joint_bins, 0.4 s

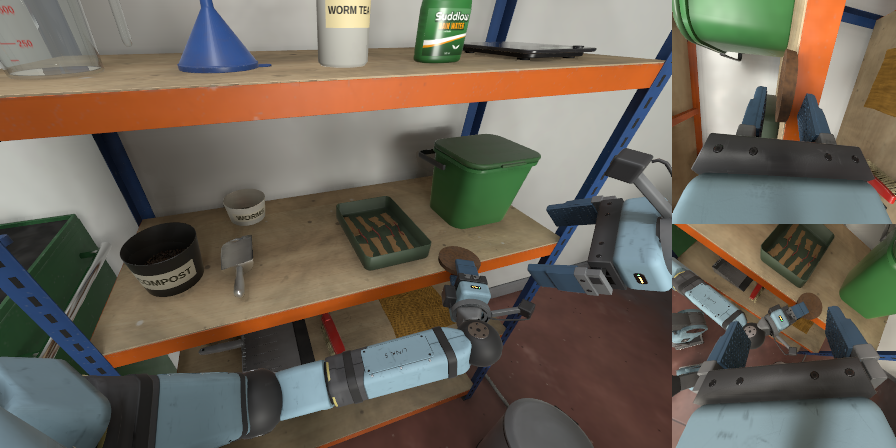R joints 49 30 -36 120 -111 75 -29, 544 -84 223, 34 75 -57, 91 -12 39, 94. L joints 30 -1 -52 83 -62 -70 167, 677 -2 7, 96 28 0, 0 0 -100, 41. Torso joints 305. Camera 145 41 468, 72 38 -58, 46 -89 0

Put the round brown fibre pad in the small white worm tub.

128 128 128 128 128 128 128 255 128 128 128 128 128 128 128 1 128
